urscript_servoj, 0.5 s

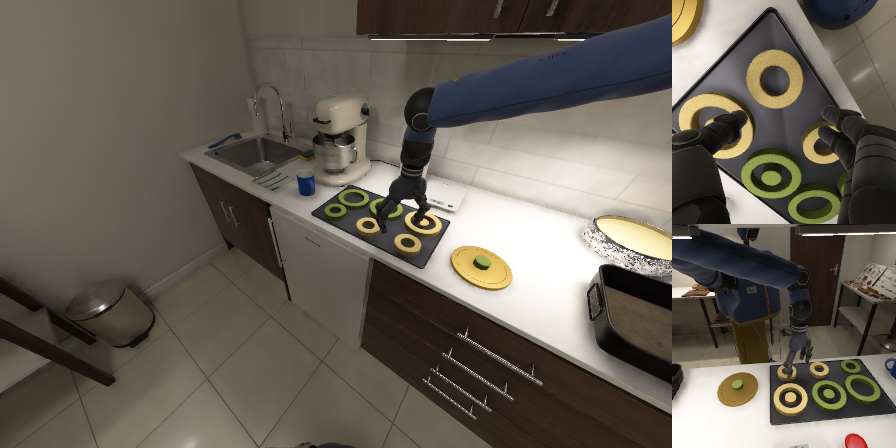R joints 121 28 -122 107 -67 20 58, 743 -133 76, 0 -1 -100, -31 95 0, 98, tips 0 -61 177, 15 59 178, -15 59 178. Torso joints 630. Camera 142 6 556, 76 10 -64, 13 -99 0
servoj([2.1046, 0.4964, -2.1290, 1.8755, -1.1692, 0.3572, 1.0042])
rq_move(92)
set_thumb([0.000, -0.061, 0.177])
set_index([0.015, 0.059, 0.178])
set_middle([-0.015, 0.059, 0.178])
set_torso([0.630])

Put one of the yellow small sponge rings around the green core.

servoj([2.0436, 0.3493, -2.0781, 1.7438, -1.1652, 0.3706, 1.1641])
rq_move(91)
set_index([0.015, 0.060, 0.178])
set_middle([-0.015, 0.060, 0.178])
